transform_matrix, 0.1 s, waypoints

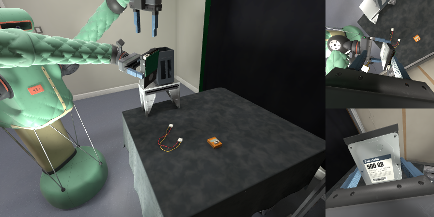R 816 76 1116, 96 -12 -26, -15 -98 -11, 101. L 806 105 1264, -14 10 -99, 98 -15 -15, 68. Camera 1125 -500 1325, -34 78 -53, 93 37 -5
right matrix: 0.238 -0.149 0.960 0.816 -0.142 -0.983 -0.117 0.076 0.961 -0.108 -0.256 1.116; gripper: 0.101
left matrix: 0.162 0.977 -0.139 0.806 0.984 -0.149 0.100 0.105 0.077 -0.153 -0.985 1.264; gripper: 0.068

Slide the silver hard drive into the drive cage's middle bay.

right matrix: 0.141 -0.097 0.985 0.785 -0.093 -0.992 -0.085 0.112 0.986 -0.080 -0.149 1.143; gripper: 0.091
left matrix: 0.148 0.979 -0.138 0.802 0.986 -0.135 0.099 0.106 0.079 -0.151 -0.985 1.224
